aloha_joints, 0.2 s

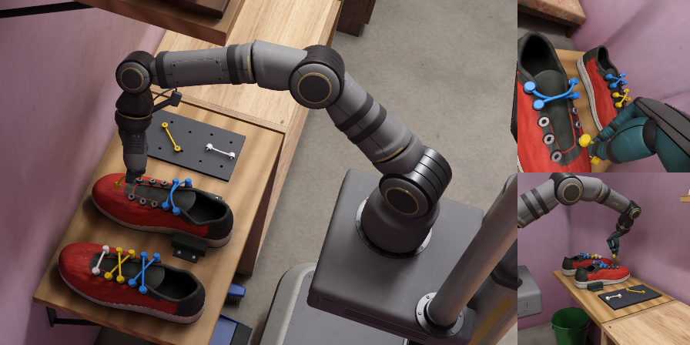R joints 15 51 31 63 6 73 -110, 559 90 131, 16 -9 -98, -36 92 -14, 0, tips 13 33 105, 14 44 106, 5 37 59. Torso joints 458. Base. Camera 217 901 1515, 7 -54 -84, -95 -30 11
[0.271, 0.897, 0.535, 1.095, 0.112, 1.276, -1.927, 0.00, 0.013, 0.033, 0.105, 0.014, 0.044, 0.106, 0.005, 0.037, 0.059, 0.458, 0.000, 0.000, 0.000]

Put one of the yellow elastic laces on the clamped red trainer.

[0.312, 0.863, 0.540, 1.195, 0.120, 1.226, -1.957, 0.00, 0.013, 0.040, 0.103, 0.015, 0.039, 0.104, 0.005, 0.037, 0.059, 0.458, 0.000, 0.000, 0.000]
